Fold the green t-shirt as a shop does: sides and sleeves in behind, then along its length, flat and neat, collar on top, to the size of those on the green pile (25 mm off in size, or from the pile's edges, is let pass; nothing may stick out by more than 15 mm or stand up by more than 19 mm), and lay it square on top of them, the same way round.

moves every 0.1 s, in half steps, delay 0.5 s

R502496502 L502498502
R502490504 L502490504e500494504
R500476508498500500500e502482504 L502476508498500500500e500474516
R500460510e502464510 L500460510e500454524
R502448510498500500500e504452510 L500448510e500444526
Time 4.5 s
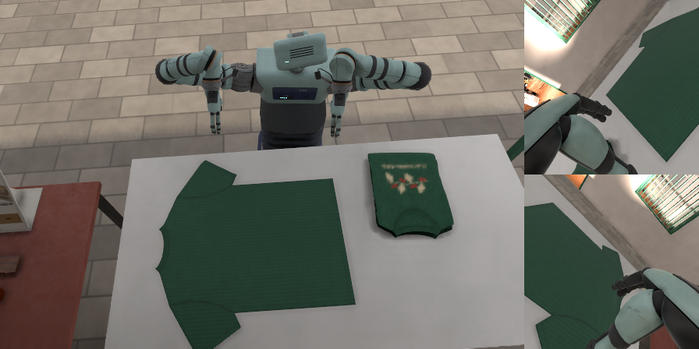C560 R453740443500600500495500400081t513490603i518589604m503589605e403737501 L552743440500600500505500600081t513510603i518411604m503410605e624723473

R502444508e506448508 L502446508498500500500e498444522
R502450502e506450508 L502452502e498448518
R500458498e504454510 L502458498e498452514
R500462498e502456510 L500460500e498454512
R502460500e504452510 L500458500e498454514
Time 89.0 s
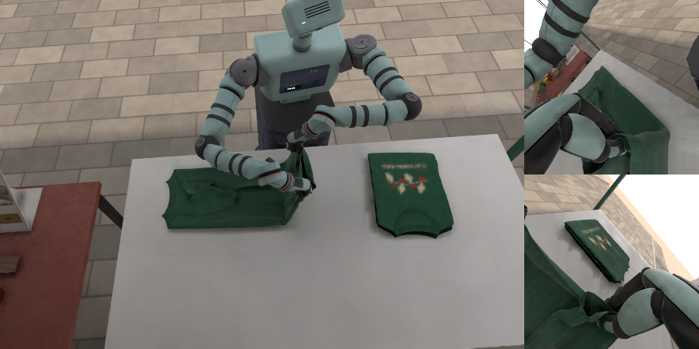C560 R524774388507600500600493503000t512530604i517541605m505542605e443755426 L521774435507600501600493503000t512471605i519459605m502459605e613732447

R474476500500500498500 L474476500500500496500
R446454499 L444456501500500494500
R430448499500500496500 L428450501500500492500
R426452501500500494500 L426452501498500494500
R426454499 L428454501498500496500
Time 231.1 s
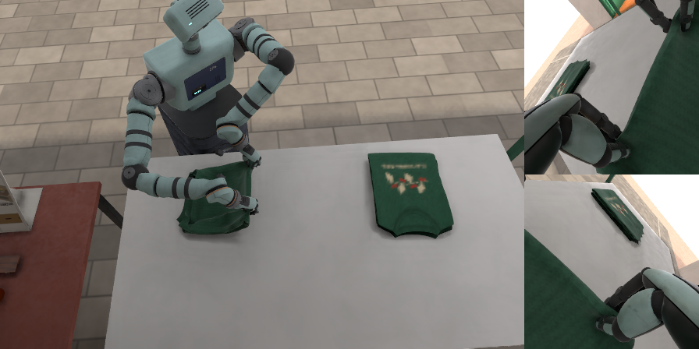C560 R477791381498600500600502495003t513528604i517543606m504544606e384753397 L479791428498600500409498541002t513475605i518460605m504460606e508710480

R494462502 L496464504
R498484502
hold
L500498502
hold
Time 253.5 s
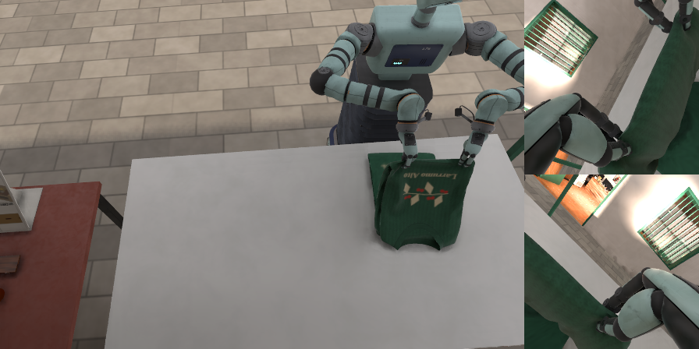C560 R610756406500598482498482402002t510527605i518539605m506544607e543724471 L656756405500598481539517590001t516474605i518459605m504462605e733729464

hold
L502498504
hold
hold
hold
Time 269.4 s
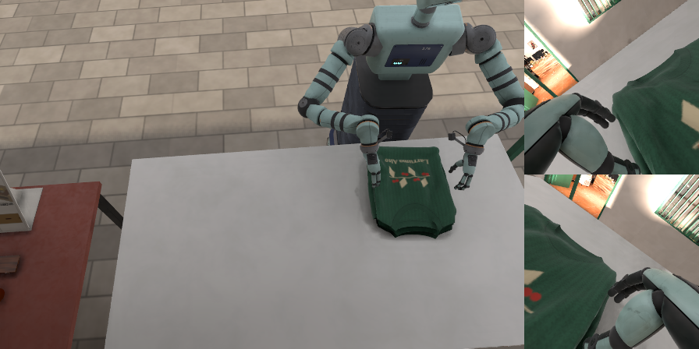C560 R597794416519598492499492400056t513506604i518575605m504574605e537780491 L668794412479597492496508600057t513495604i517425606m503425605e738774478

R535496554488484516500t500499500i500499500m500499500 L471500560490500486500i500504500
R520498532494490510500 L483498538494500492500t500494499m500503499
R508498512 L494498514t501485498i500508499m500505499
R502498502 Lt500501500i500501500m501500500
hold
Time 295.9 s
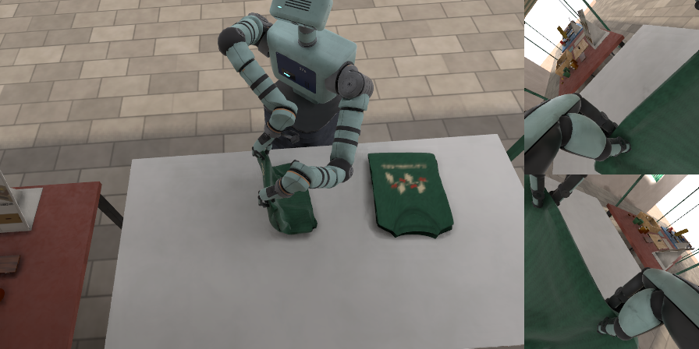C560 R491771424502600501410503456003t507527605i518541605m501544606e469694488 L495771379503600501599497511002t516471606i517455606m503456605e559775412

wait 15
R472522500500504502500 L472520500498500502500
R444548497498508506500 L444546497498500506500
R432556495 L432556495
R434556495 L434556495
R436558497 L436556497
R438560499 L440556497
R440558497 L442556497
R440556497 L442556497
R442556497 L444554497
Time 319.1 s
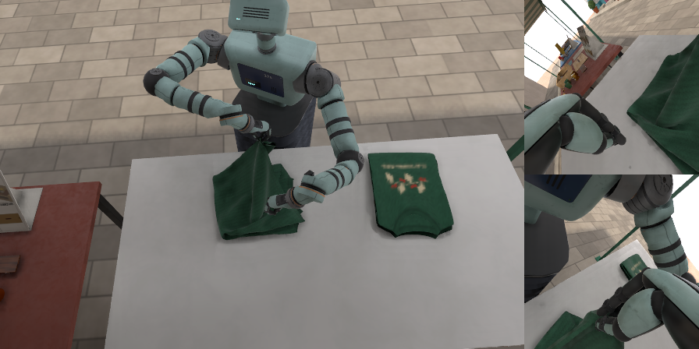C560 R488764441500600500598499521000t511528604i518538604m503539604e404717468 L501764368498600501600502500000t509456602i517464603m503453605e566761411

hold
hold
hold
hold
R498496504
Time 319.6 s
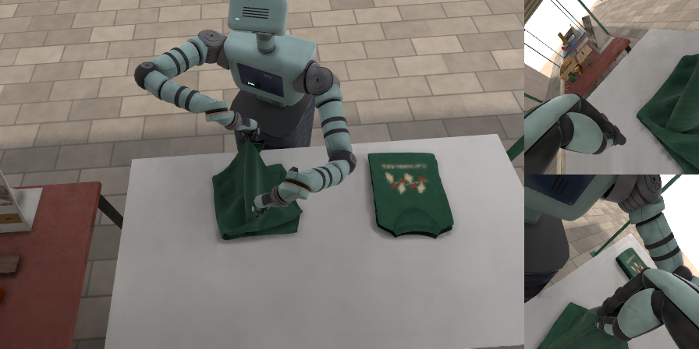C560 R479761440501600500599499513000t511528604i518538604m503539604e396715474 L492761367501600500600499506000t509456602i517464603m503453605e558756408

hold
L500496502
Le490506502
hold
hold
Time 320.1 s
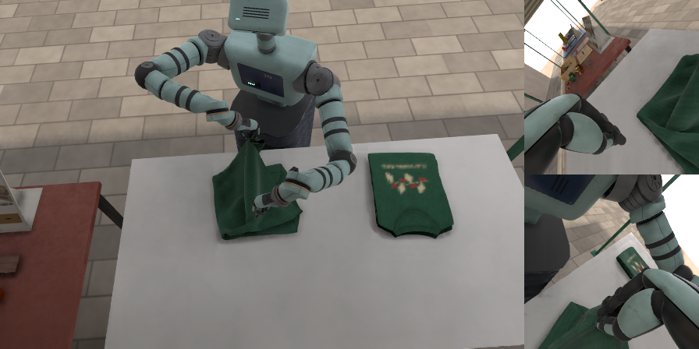C560 R480761440500600500599500513000t511528604i518538604m503539604e396715474 L492761367501600500600499506000t509456602i517464603m503453605e558756408

hold
B502497500
B506489500
B511480500
B517471500
B522463499
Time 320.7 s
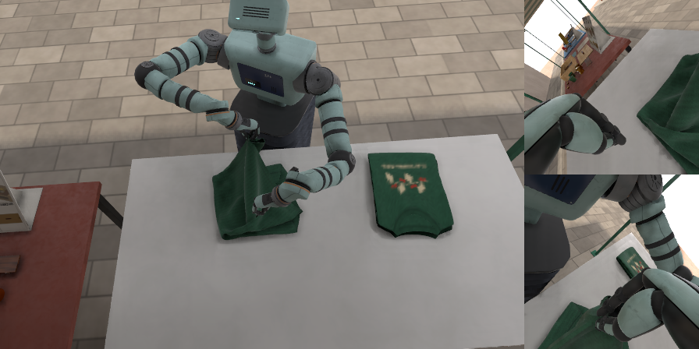C560 R480761440500600500599500513000t511528604i518538604m503539604e396715474 L492761367501600500600499506000t509456602i517464603m503453605e558757408

B525456499
B528450499
B531446500
B532444500
B532443499
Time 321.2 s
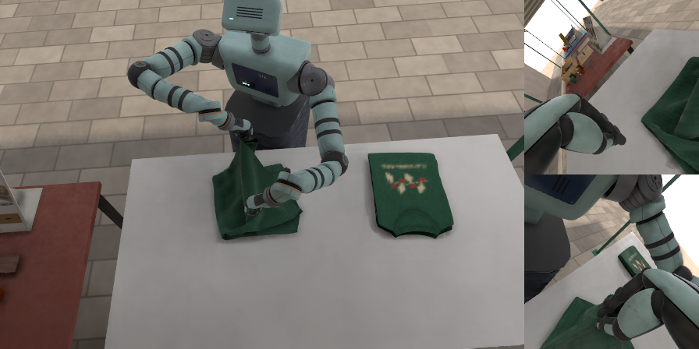C560 R471761440500600500599500513000t511528604i518538604m503539604e386715474 L483761366500600500600500506000t509456602i517464603m503453605e548757408

B532444499
R500496504 B531446499
B528451499
B524457499
B520464500
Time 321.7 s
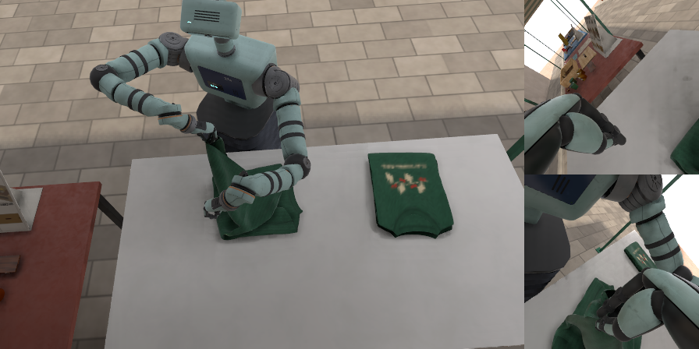C560 R438761438500600500599500513000t511528604i518538604m503539604e355715471 L451761364501600500600499506000t509456602i517464603m503453605e516757405

B516472500
B511481500
B505491500
hold
hold
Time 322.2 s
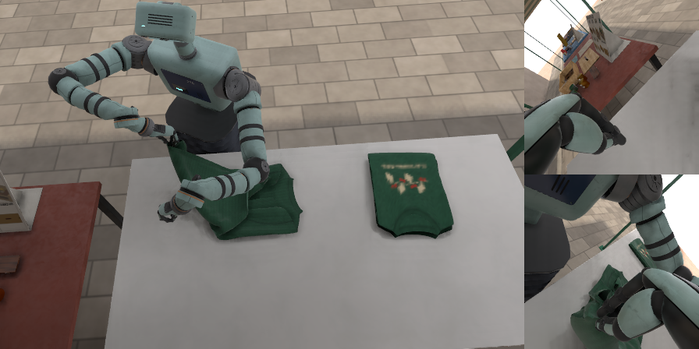C560 R405761436500600500599500513000t511528604i518538604m503539604e322714470 L417761362501600500600499506000t509456602i517464603m503453605e484757403

hold
hold
hold
hold
hold
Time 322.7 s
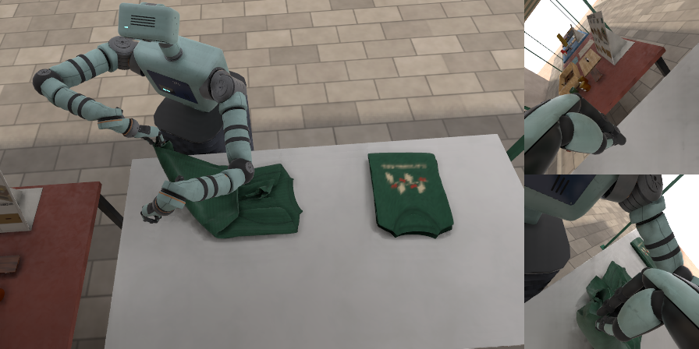C560 R395761435500600500599500513000t511528604i518538604m503539604e312714469 L407761362501600500600499506000t509456602i517464603m503453605e474757403

hold
hold
hold
hold
hold
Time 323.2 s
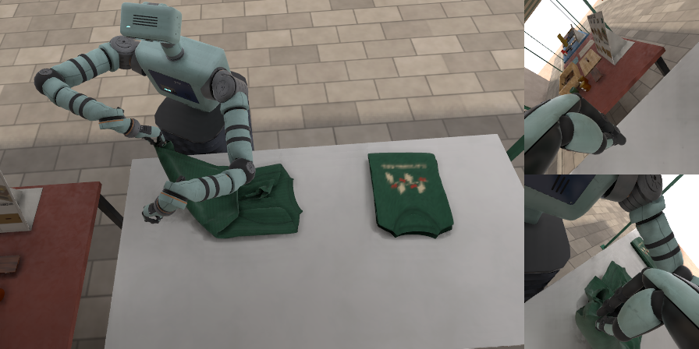C560 R396761435500600500599500513000t511528604i518538604m503539604e312715469 L407761361501600500600499506000t509456602i517464603m503453605e473757403

hold
hold
hold
hold
hold
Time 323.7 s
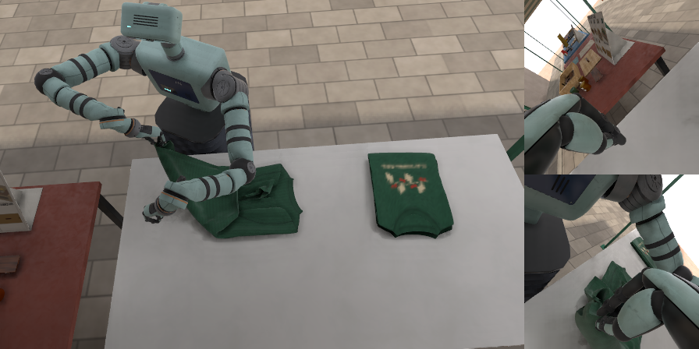C560 R396761435500600500599500513000t511528604i518538604m503539604e312714469 L408761362501600500600499506000t509456602i517464603m503453605e474757403

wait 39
R498498502
R496498502 B499500502
R492496500500502500500 B498500504
R490496500 B497500505
R490496500500504500500 B497499507
R488496500 B496499509
R482498498500504500500 B495500510
R480498496500506500500 B494500512
R480498494500506500500 B494499513
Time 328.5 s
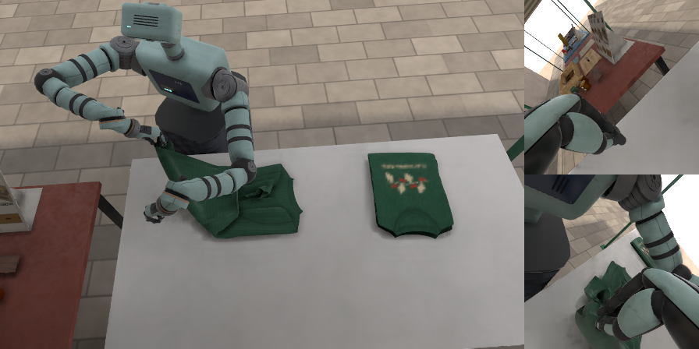C560 R396761435500600500599500513000t511528604i518538604m503539604e312715469 L409761362501600500600499507000t509456602i517464603m503453605e474757403

R478496494498506500500 B493499515
R474496494498506500500 B492500516
R474496494500506500500 B491499517
R472496492500508500500 B491499518
R470498492500508500500 B491499520
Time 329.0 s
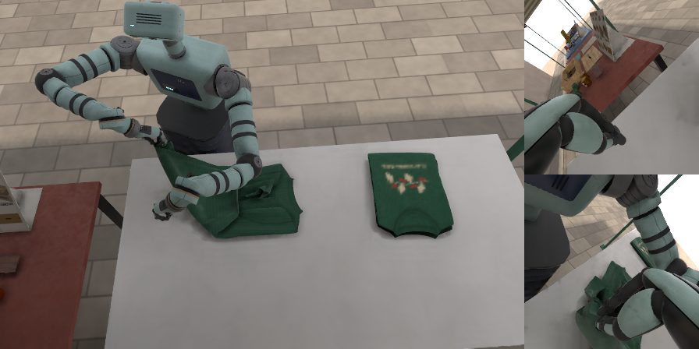C560 R396761435500600501599500512000t511528604i518538604m503539604e312715470 L416761364501600500599499510000t509456602i517464603m503453605e479757408

R468498490500508502500 B490499521
R466498490500508502500 B490499521
R466496490500508500500 B490499522
R466496490500510500500 B489499523
R464498491500510500500 B488499523
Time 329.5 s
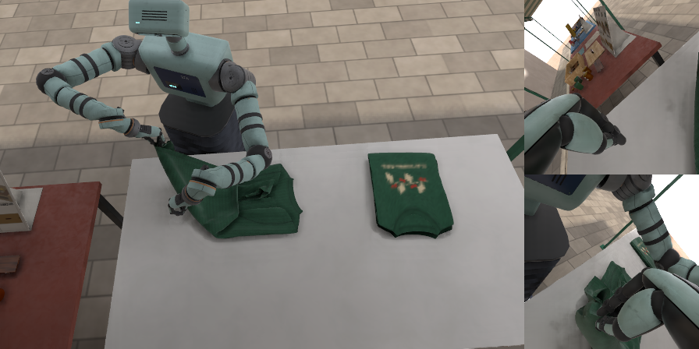C560 R396761435500600500599500512000t511528604i518538604m503539604e313716471 L428761369501600500599499517000t509456602i517464603m503453605e488757416

R464498491498510500500 B488499524
R462496491498510500500e482498516 B489499524
R462496489500510500500e482498516 B489499524
R464498487500508500500e484500514 B488499524
R464498489500508502500 B488499524
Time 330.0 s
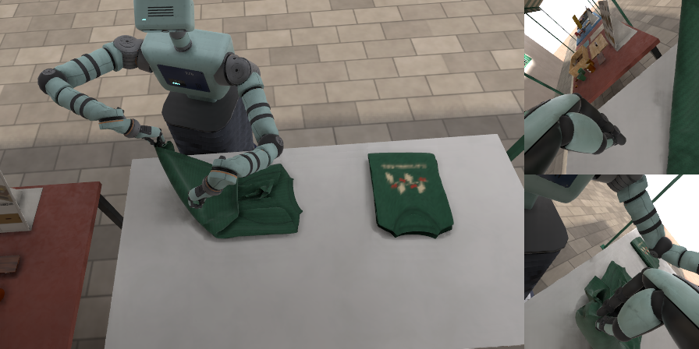C560 R396761435500600501599500512000t511528604i518538604m503539604e314716471 L442761375501600500597499525000t509456602i517464603m503453605e498757427

R464496491500510502500 B488499524
R464496491500510500500 B489499524
R464496491500510500500 B489499523
R464498489500508500500 B489499522
R466498490500508500500 B489499521
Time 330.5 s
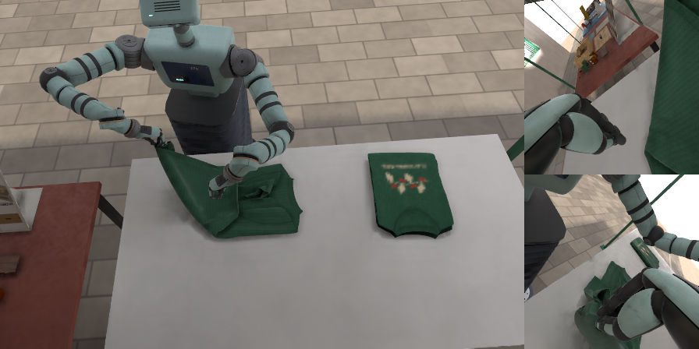C560 R396761435500600500599500513000t511528604i518538604m503539604e314716473 L458761384501600500594499534000t509456602i517464603m503453605e508757441

R468496492500508500500 B490499521
R470496492500508500500 B491499520
R472498490498508502500 B491499519
R474498490498508502500 B491499518
R474496492500506500500 B492499517
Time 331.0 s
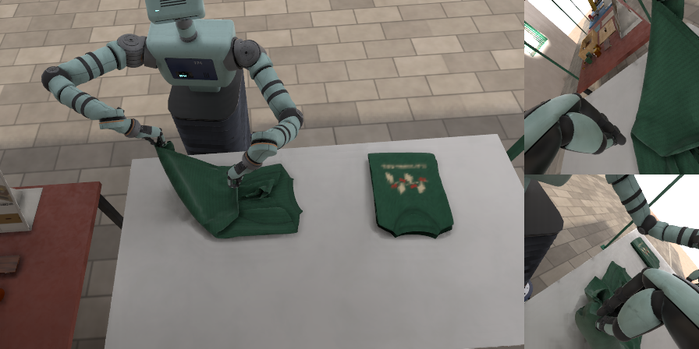C560 R396761435500600501599500513000t511528604i518538604m503539604e315717474 L471761394501600500591499542000t509456602i517464603m503453605e517757455

R476496494500506500500 B493499515
R478498494500506500500 B493500514
R480498494500504500500 B494500513
R486496496500504500500 B495499511
R488498496500504500500 B495499509
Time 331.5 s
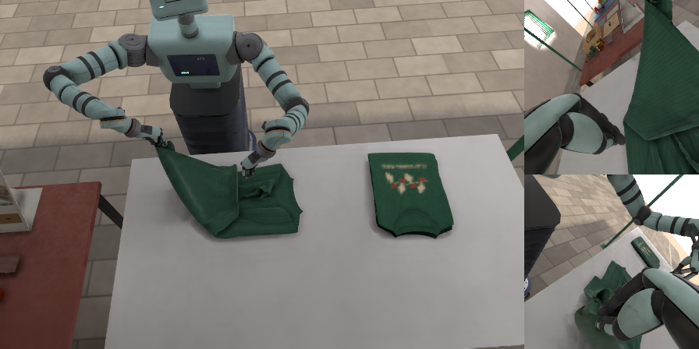C560 R396761435500600500599500513000t511528604i518538604m503539604e316717475 L482761403501600500587499549000t509456602i517464603m503453605e523757468

R486498498 B496500508
R488496500500502500500 B497500506
R494496500 B498500504
R498498500500502500500 B499500503
hold
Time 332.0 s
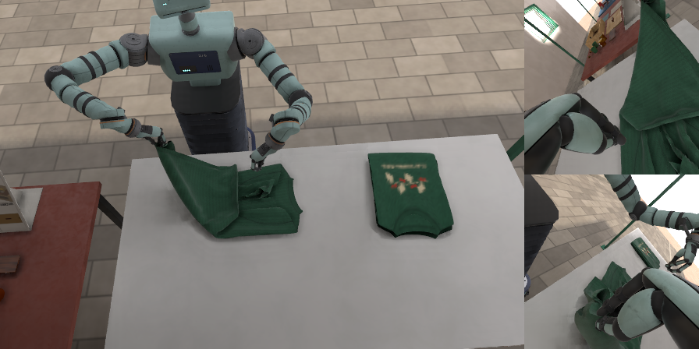C560 R396761435500600500599500513000t511528604i518538604m503539604e317717475 L489761410500600500585499553000t509456602i517464603m503453605e527757477

R498496502
hold
hold
hold
hold
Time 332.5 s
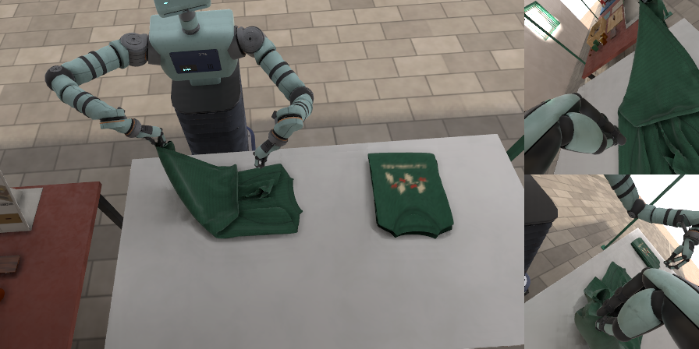C560 R397761435500600501599500513000t511528604i518538604m503539604e317718475 L491761412501600500584499555000t509456602i517464603m503453605e528757481

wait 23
L498500504
L486514516498500502500t505492496i500504498m501502499
L476532526t504510502i501488503m500492501
L472540532498502504500t504526503i501474503m500481501
L470540532498502504500t503531503i501470502
L472540532498502504500t504528503i501475502m500484500
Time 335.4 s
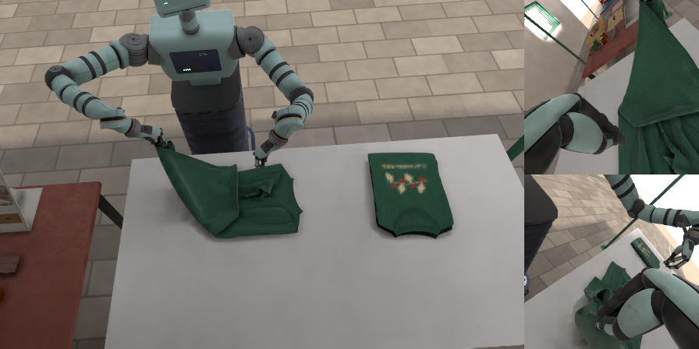C560 R396761435500600501599500513000t511528604i518538604m503539604e317718475 L491761412501600500584499555000t509456602i517464603m503453605e528757481

L472540532498502504500t501518500i500485499
L470538530498502504500e488546520
L470538530498502504500e486546520
L472540532t500502500i500499500e488544524
L472540532498500504500
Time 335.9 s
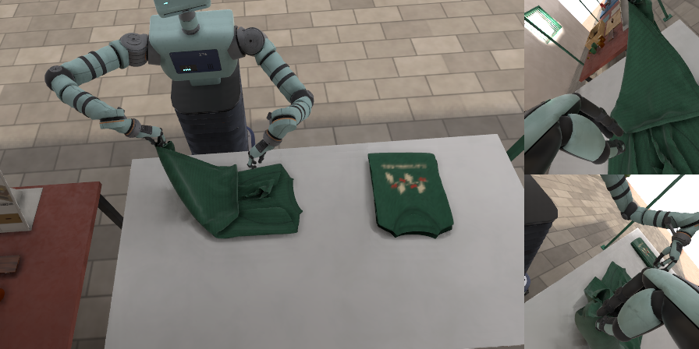C560 R396761435500600501599500513000t511528604i518538604m503539604e317718475 L485769418498600498584502554020t512474604i518445606m503438606e529766486

L470540532498502504500
L470540532498502504500
L470540530498502504500
L472540530498502504500
L472540532498502504500
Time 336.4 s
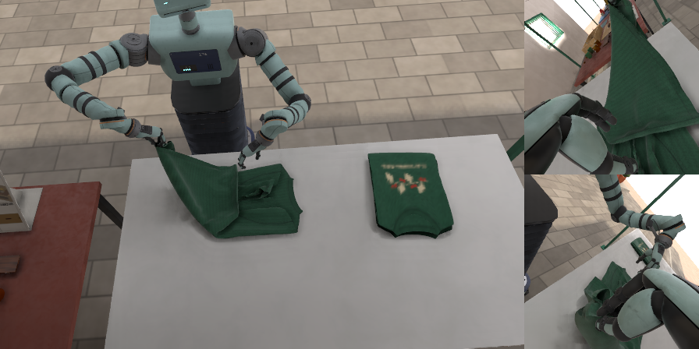C560 R396761435500600501599500513000t511528604i518538604m503539604e317718475 L478781426495600496585506553049t513491605i518430605m503430605e528778493

L472540532e474542532
L470540530498500504500
L472536528498502504500
L484520518
L494506508
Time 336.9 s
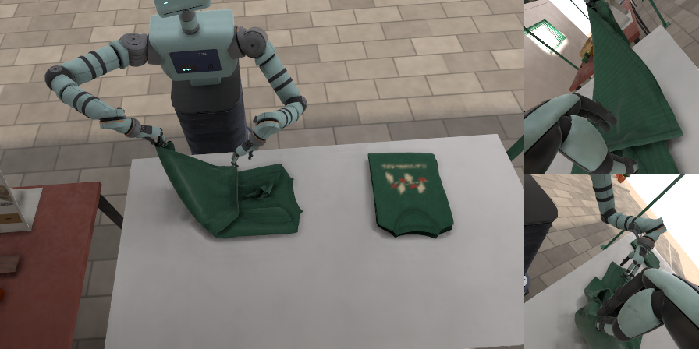C560 R396761435500600501599500513000t511528604i518538604m503539604e317718475 L470793435491599494585511551049t513492605i518430605m503430605e525789501

hold
hold
hold
hold
L502496502
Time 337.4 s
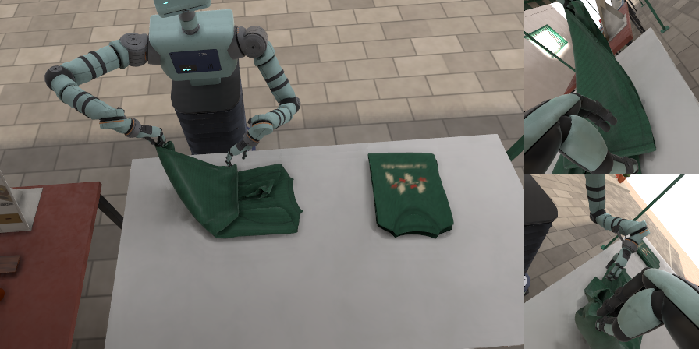C560 R396761435500600501599500513000t511528604i518538604m503539604e317718475 L463803442488599493585514550049t513492605i518430605m503430605e519798510

hold
L502498502
hold
hold
hold
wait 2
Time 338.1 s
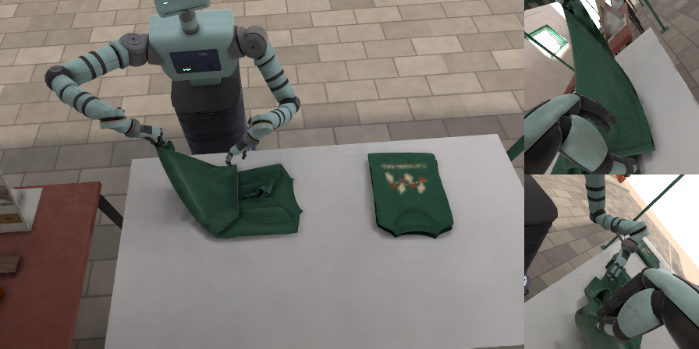C560 R396761435500600501599500513000t511528604i518538604m503539604e317718475 L463803442488599493585513550049t513492605i518430605m503430605e520799510

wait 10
L496506504500498500500
L492516504500496500500
L492518504
L492518506502498498500
L492518506502496498500
L492518504500496498500
L492520504500496498500
L492520506502496498500
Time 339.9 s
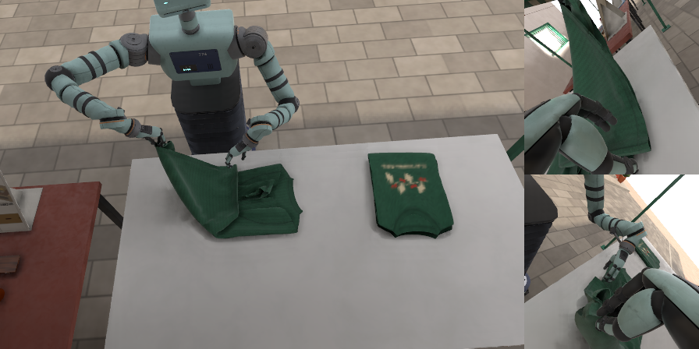C560 R396761435500600501599500513000t511528604i518538604m503539604e317718475 L462806442489599493584513552049t513492605i518430605m503430605e518800511

L494518504e484512508
L496518502500498498500
L498518502500496498500
L500516502500496498500
L500510504
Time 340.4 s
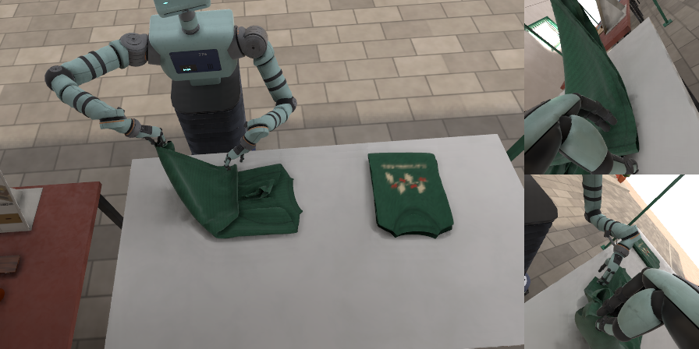C560 R396761435500600501599500513000t511528604i518538604m503539604e317718475 L460812443491599494583511555049t513492605i518430605m503430605e516802514

hold
hold
hold
L500500500502500500500t501499500i500501500m500501500
L498500498t501495500i500505500m500505500
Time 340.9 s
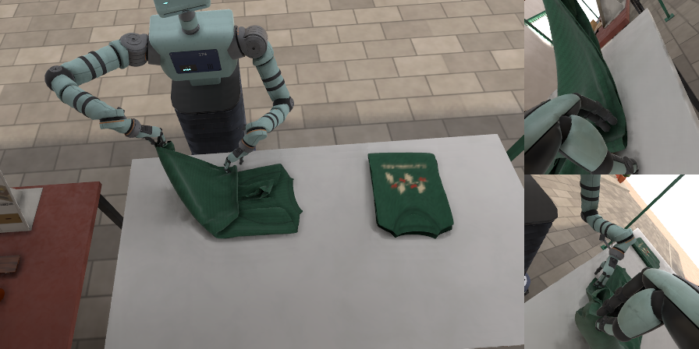C560 R396761435500600501599500513000t511528604i518538604m503539604e317718475 L459818443492600495582509557049t513492605i518430605m503430605e513805516

L496500498t500495500
L496500498t500495500i500505500m500505500
L496500498i500505500m500505500
L494502498t500496500i500505500m500506500
L494502498t500495500i500506500m500506500
L496502498t500495500i500506500m500506500
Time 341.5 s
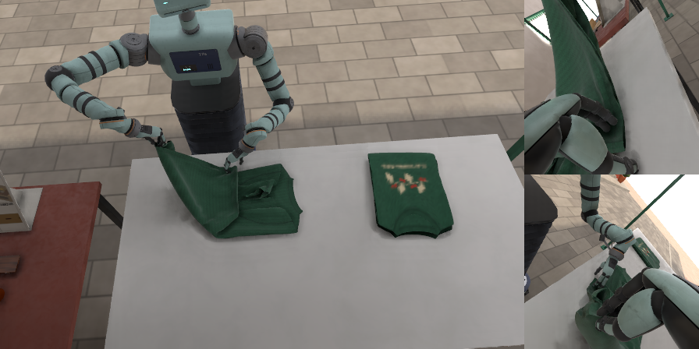C560 R396761435500600501599500513000t511528604i518538604m503539604e317718475 L459818443493600496582508557048t513492605i518432605m503431605e513805516

L496502496i500506500m500506500
L496502496t500494500i500506500m500506500
L496502498i500506500m500506500
L496502498t500494500i500506500m500506500
L494502498t500493500i500506500m500506500
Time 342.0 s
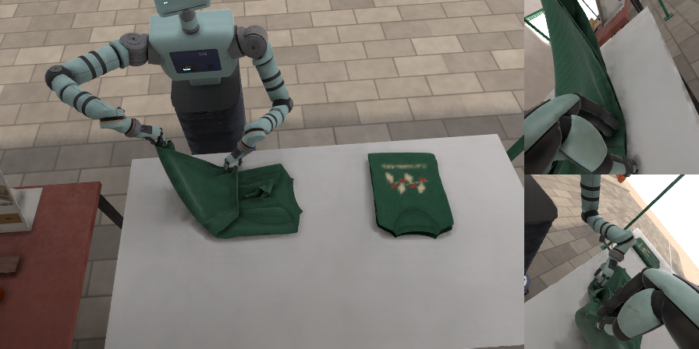C560 R396761435500600501599500513000t511528604i518538604m503539604e317718475 L458818442493600496582508557039t512491605i518439606m503439606e512805515

L494504498i500506500m500506500
L496504498t501492500i500506500m500506500
L496504498i500507500m500506500
L494504496t501490500i500507499m500507500
Li500507498m500507499
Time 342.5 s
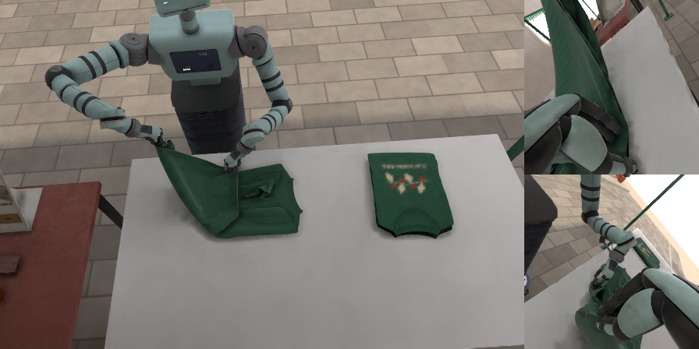C560 R396761435500600501599500513000t511528604i518538604m503539604e317718475 L457818441493600496582508557030t512491605i518448606m503448606e511804514

L496504500t500489499m500506499
Lt500488499i500503499
L498504500
Lt501490500
Lt501490500
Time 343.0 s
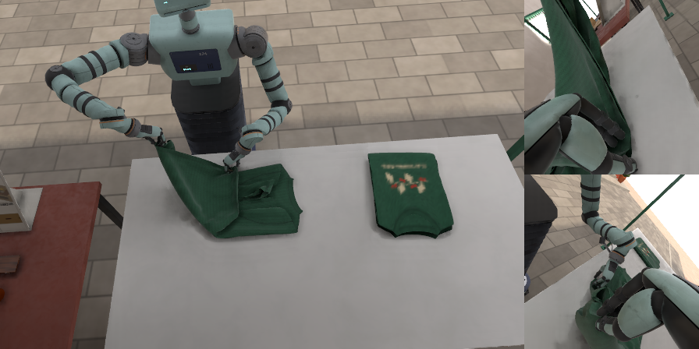C560 R396761435500600500599500513000t511528604i518538604m503539604e317718475 L456818441493600496582508557021t512490605i518457606m503456606e511804513

Lt500491500
Lt500489499
Lt500489499
Lt500490499
Lt500491499
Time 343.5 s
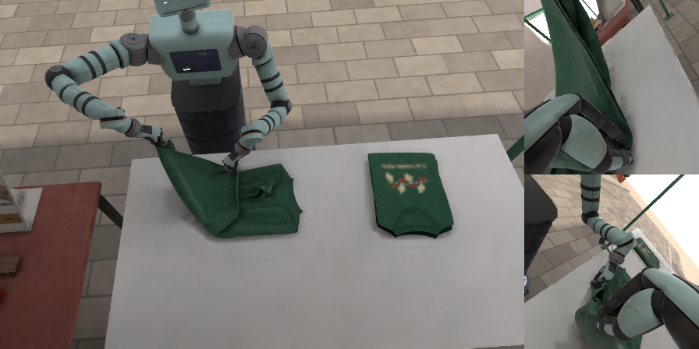C560 R396761435500600501599500513000t511528604i518538604m503539604e317718475 L455818440493600496582508557007t512481605i518462604m503462605e510804512

Lt500490499
Lt501490499
Lt501489499
Lt501488499
L498494498
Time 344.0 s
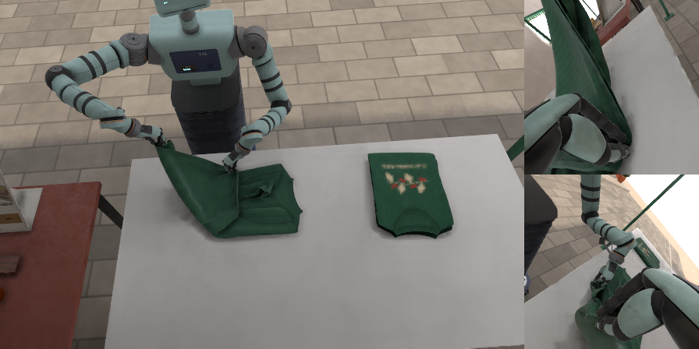C560 R396761435500600501599500513000t511528604i518538604m503539604e317718475 L455818440493600496582508557000t512474605i518461604m503462605e510804513

L494472492500500500500t501486495i499506497m501503498
L492452490500498498500t502478492i498511495m501507496e498486466
L492446490t503472488i497516492m502510495e495482464
L492448490500498500500t503472488m502510495
L492452490500496500500
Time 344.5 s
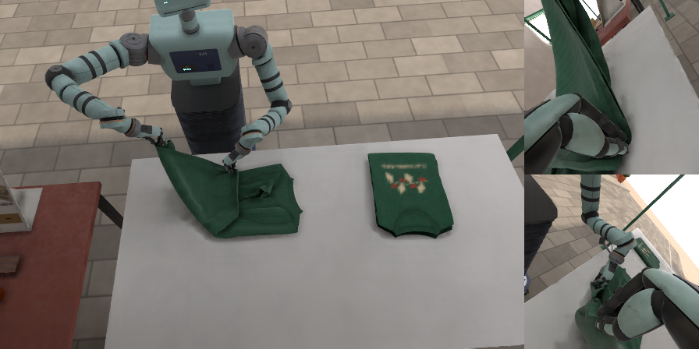C560 R396761435500600500599500513000t511528604i518538604m503539604e317718475 L455818440493600496582508557000t512470607i518460605m503461606e510804513

L494460488
L494466488500498498500
L492470488
L492472488500498498500
L496478492
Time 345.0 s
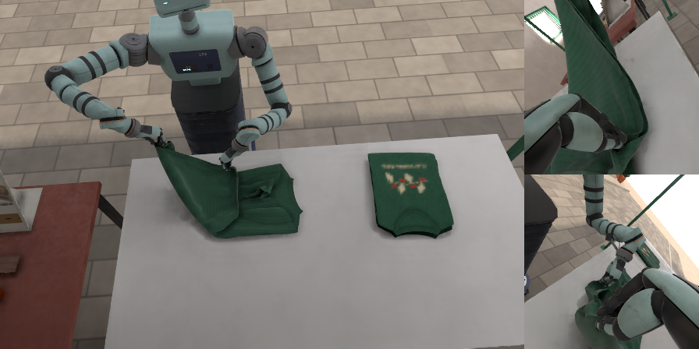C560 R396761435500600501599500513000t511528604i518538604m503539604e317717475 L453807437494600496581507558000t511462605i518462604m502461606e510800505

L498488498500498500500
hold
hold
L500496502
hold
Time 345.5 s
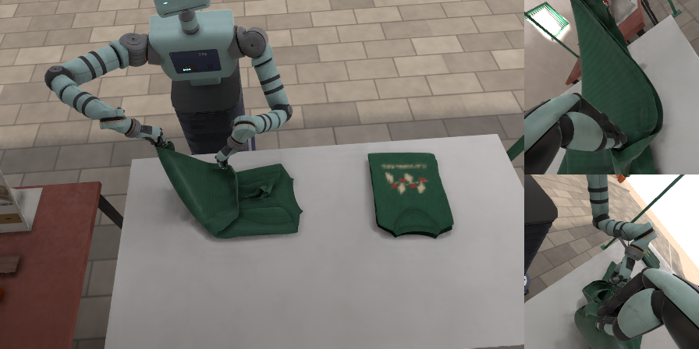C560 R396761435500600501599500513000t511528604i518538604m503539604e317718475 L451799434496600496580506560000t511462605i518463604m502461606e510795497

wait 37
R492502500 L506488498500492500500
R484506498 L512478492500482500500e498496492
R480506496 L514476490500478500500
R480506496 L514476490500478500500
R482506496 L514476492500478500500
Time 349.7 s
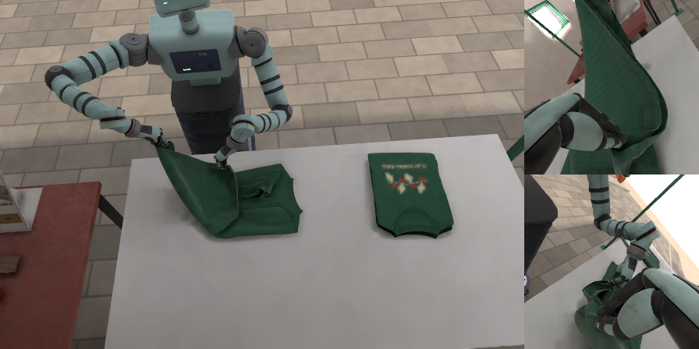C560 R396761435500600501599500513000t511528604i518538604m503539604e317718475 L451798433496600496579506561000t511461605i518462604m502461606e510794495

R482508496 L514476492500478500500
R482508498 L514474490500478500500
R482506498500502500500 L514476490500478500500
R480506496 L512476490500480500500
R480506496 L512476490500480500500e494490488
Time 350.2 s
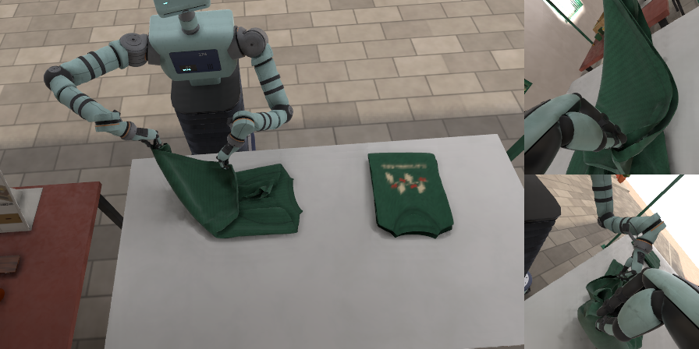C560 R392763434500600501599500513000t511528604i518538604m503539604e315719477 L454793430496600496568505574000t511461604i518462604m502461606e511793494

R482506496 L514476490500478500500
R482506496498500502500 L514474492500478500500
R482508496 L514476492498478500500
R484506498 L512478492498480500500
R490502500 L508484496500488498500
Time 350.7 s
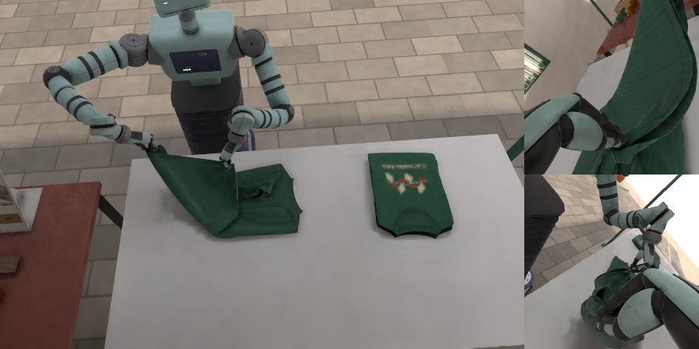C560 R386766432500600501599500512000t511528604i518538604m503539604e313721479 L457787427497600496551505586000t511461604i518462604m502461606e512789490

hold
L502496502
hold
hold
hold
